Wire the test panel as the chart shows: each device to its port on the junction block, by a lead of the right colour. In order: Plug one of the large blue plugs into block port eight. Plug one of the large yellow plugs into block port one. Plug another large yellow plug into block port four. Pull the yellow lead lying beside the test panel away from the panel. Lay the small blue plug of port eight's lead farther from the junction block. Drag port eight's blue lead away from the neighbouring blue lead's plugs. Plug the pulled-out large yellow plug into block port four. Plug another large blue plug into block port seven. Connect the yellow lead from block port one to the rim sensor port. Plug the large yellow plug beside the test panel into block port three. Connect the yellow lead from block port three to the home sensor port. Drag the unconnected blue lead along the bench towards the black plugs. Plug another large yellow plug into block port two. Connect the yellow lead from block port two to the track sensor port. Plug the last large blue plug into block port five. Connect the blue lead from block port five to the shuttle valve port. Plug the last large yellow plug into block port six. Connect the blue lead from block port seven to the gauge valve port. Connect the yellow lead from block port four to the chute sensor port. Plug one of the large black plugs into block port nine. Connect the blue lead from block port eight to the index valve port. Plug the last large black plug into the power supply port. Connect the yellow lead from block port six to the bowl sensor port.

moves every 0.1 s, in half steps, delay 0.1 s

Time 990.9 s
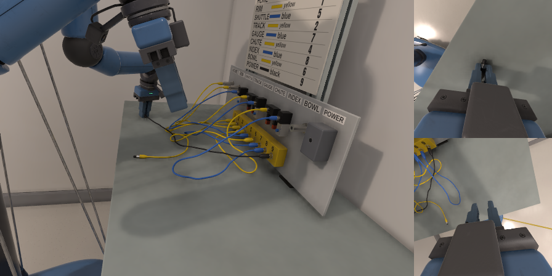C522 R491527357538593504511500401023e413516318 L440586514486598515572500569012e418516432

L508454500500504500500
L523432501498512499500
L536418498498518499500
L548416493498522499500
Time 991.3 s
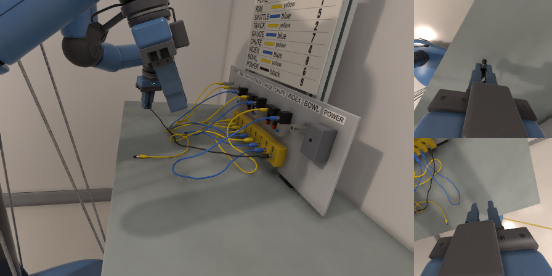C522 R491527357538593504511500401023e413516318 L445572514488598515577500564012e418516432

L555422487498528499500
L557436470498532499500
L558452450498534499500
L557464437498536500500
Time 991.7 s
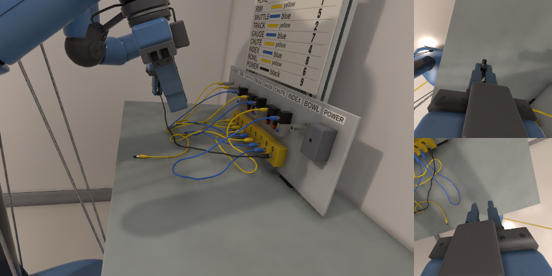C522 R491527357538593504511500401023e413516318 L456559509492598516588500547012e419516433

L558470431498538500500
L557474429498538499500
L555476428498538499500
L548482423498538500500
